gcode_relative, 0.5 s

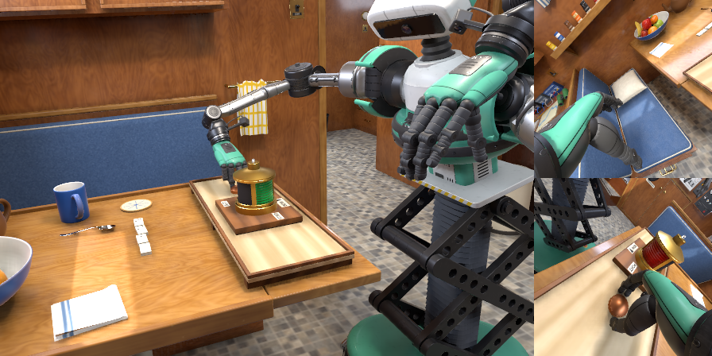R 491 -331 42, 0 0 -100, -21 98 0, 48, tips 15 14 125, 24 76 125, 6 78 126, -10 40 66, -21 39 60. L 410 400 301, 0 0 -100, -100 0 0, 96, tips 15 12 123, 21 -106 124, 4 -106 125, -13 -107 122, -28 -104 102. Base. Camera 807 832 471, -31 -89 -32, -94 35 -5

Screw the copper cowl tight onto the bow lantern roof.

T1 G91 G1 X-0.4 Y-0.4 Z-0.1 A0.0 B0.0 C0.0 S24.3
T1 M100 (thumb) 0.1 5.3 0.0
T1 M100 (index) 0.0 -4.7 0.0
T1 M100 (middle) 0.0 -6.8 -0.2
